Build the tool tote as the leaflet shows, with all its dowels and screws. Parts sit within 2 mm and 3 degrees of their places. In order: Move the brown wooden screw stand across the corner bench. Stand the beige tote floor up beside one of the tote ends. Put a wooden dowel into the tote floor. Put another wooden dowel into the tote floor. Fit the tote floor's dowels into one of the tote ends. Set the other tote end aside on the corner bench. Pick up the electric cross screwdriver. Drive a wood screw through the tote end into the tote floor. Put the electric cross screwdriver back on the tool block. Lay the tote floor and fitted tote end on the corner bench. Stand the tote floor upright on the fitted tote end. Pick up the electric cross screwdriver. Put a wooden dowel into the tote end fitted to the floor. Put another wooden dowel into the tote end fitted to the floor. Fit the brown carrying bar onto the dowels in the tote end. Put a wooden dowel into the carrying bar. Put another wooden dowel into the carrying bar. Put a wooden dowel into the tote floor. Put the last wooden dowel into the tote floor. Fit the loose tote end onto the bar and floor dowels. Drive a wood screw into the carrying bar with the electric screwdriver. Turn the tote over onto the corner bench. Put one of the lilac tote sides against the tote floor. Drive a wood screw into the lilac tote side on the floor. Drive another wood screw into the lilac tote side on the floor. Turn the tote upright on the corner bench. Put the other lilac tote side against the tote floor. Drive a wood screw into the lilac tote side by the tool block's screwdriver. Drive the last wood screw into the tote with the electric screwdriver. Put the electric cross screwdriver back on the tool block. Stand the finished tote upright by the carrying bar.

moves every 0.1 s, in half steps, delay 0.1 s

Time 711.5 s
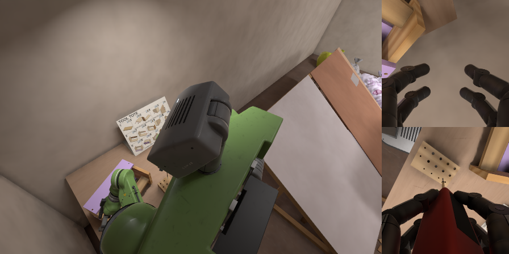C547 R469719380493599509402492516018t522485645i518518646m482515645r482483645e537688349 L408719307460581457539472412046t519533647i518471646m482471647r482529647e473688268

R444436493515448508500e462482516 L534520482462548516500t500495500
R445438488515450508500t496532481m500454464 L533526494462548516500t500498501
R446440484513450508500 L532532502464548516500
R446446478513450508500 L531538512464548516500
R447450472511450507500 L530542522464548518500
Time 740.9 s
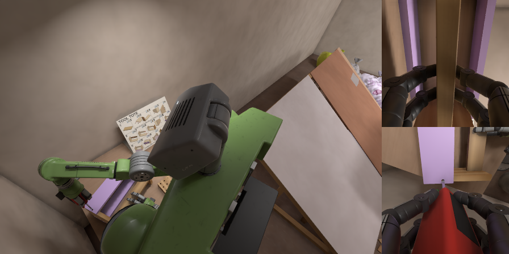C547 R378706326500600494592497462017t523485644i518518646m482515645r482483645e453656342 L417764351408500540500400500011t518513645i518487645m482487646r482513646e471709274

R506520503
hold
hold
hold
R506520503
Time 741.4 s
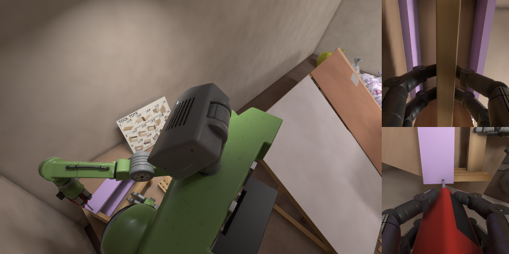C547 R378707326500600494592497462017t523485644i518518646m482515645r482483645e453657342 L417764351408500540500400500011t518513645i518487645m482487646r482513646e471709274

hold
R506520503
Lt501466478i499546464m499548460r499453463
R506522503
hold
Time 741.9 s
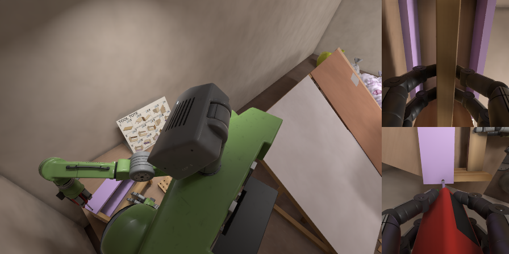C547 R378707326500600494592497462017t523485644i518518646m482515645r482483645e453657342 L417764351408500540500400500011t519513645i518487645m482487646r482513646e471709274

hold
hold
hold
R506522503
hold
